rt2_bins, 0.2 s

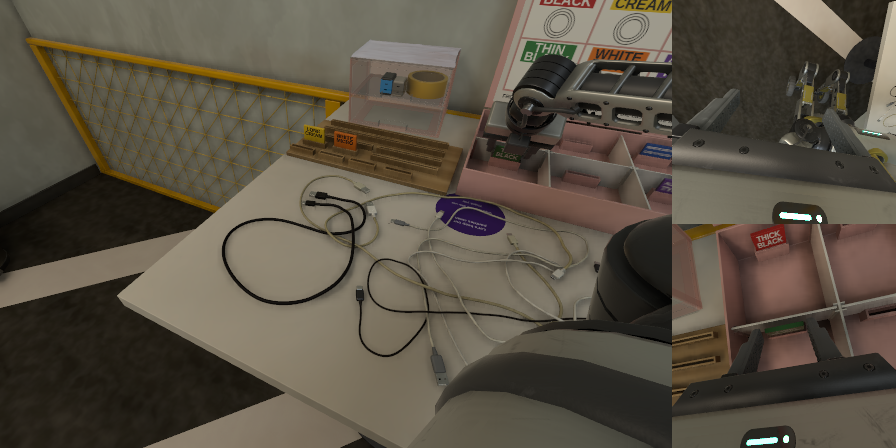R 322 -681 52, 26 -58 -77, -91 -41 0, 58. L 234 330 412, 0 0 -100, 0 -100 0, 110. Base. Head -40 42. Camera 104 -54 364, 57 -48 -67, -64 -77 0

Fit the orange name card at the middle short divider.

0 134 134 152 128 128 128 114 128 128 128 128 128 128 0 128 128 128 128 128
